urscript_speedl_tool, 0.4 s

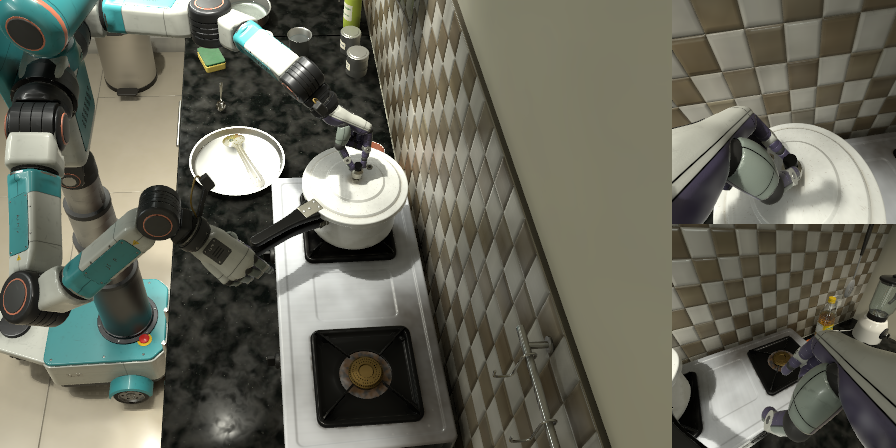R -92 1069 758, 37 82 43, 72 4 -69, 26, tips 15 16 122, 15 79 123, 6 36 86, -9 32 78, -18 33 70. L 104 1106 1048, 10 86 -49, -95 -6 -30, 0, tips 17 -35 121, 16 -62 122, 7 -32 70, -8 -29 64, -17 -31 56. Camera 1451, 4 78 62, 100 -5 0

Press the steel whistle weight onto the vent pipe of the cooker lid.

speedl(in_tool([0.000, 0.000, 0.000, 0.00, 0.00, 0.00]), a=5) # right
rq_move(183) # right
set_thumb([0.000, 0.000, 0.000]) # right
set_index([0.000, 0.000, 0.000]) # right
set_middle([0.000, 0.000, 0.000]) # right
set_ring([0.000, 0.000, 0.000]) # right
set_little([0.000, 0.000, 0.000]) # right
speedl(in_tool([0.002, 0.004, 0.001, 0.00, 0.00, 0.00]), a=5) # left
rq_move(255) # left
set_thumb([0.000, 0.000, 0.000]) # left
set_index([0.000, 0.000, 0.000]) # left
set_middle([0.000, 0.000, 0.000]) # left
set_ring([0.000, 0.000, 0.000]) # left
set_little([0.000, 0.000, 0.000]) # left
